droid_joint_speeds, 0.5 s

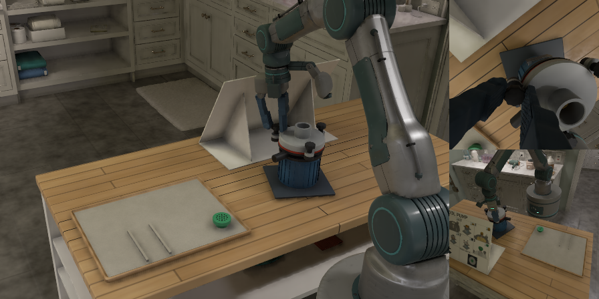R joints 4 34 86 -7 66 -135, 614 -63 166, -10 -10 -99, -71 -69 14, 25. Torso joints 185. Camera -511 624 805, 80 -37 -48, -41 -91 2

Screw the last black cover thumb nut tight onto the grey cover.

[0.07, 0.02, -0.04, 0.29, 0.07, 1.97, 0.88, 0.000]
